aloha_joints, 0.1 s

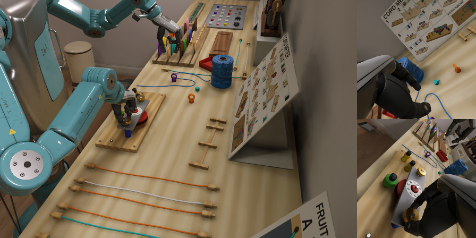R joints 24 47 -43 135 44 -69 7, 344 -125 84, 0 0 -100, 58 82 0, 12, tips 11 27 125, 18 64 125, 6 44 69. L joints 46 30 -30 109 36 -89 22, 536 180 174, 0 0 -100, -95 30 0, 17, tips 15 -25 124, 15 -69 126, 7 -44 74. Torso joints 325. Base. Camera 376 -909 643, 14 79 -59, 98 -18 -1
[0.797, 0.518, -0.529, 1.897, 0.627, -1.555, 0.378, 0.18, 0.015, -0.025, 0.124, 0.015, -0.069, 0.126, 0.007, -0.044, 0.074, 0.421, 0.826, -0.751, 2.350, 0.766, -1.204, 0.123, 0.13, 0.011, 0.027, 0.125, 0.018, 0.064, 0.125, 0.006, 0.044, 0.069, 0.325, 0.000, 0.000, 0.000]

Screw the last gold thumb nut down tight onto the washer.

[0.796, 0.518, -0.529, 1.898, 0.627, -1.556, 0.378, 0.17, 0.016, -0.025, 0.124, 0.015, -0.069, 0.126, 0.007, -0.044, 0.074, 0.420, 0.827, -0.751, 2.352, 0.765, -1.206, 0.125, 0.00, 0.016, 0.032, 0.123, 0.016, 0.059, 0.123, 0.006, 0.044, 0.068, 0.325, 0.000, 0.000, 0.000]
